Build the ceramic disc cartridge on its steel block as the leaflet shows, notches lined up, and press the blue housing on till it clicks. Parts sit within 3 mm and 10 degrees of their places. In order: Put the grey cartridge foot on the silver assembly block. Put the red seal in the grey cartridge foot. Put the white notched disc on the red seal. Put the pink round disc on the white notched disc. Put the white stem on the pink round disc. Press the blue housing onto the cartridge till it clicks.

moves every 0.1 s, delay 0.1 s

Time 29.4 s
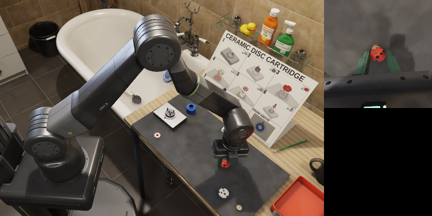C550 R559723370500600499600500505033e498596377

R498484500
R497476502500502500500
R495473504500505500500
R491477509500511500500
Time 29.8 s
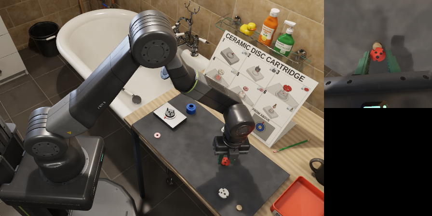C550 R559717371500600499600500504033e495592377

R486483514500516500500
R484491517500518500500
R484496517501519500500
R484498517501519500500
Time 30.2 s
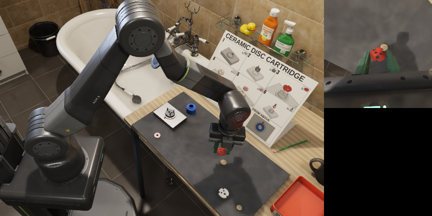C550 R554710377501600499598499482033e488586379

R484497517500518500500
R485497517500518501500
R485497517500518501500
R483497517500518500500
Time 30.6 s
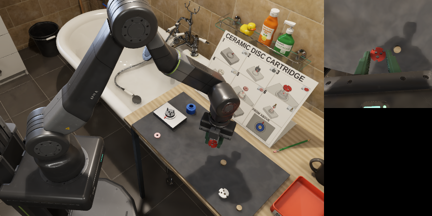C550 R547709385500600499589500455033e484583383

R483497516500518500500
R484497516501518500500
R486497517501518500500
R485498516500519500500
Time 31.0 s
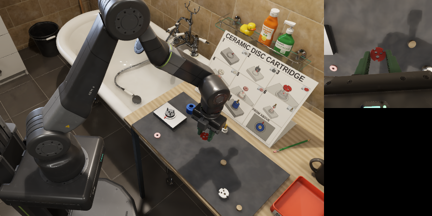C550 R540708392500600499573500432033e479581387

R485499515500519500500
R485499515500518500500
R485499516500518500500
R484499517500518500500
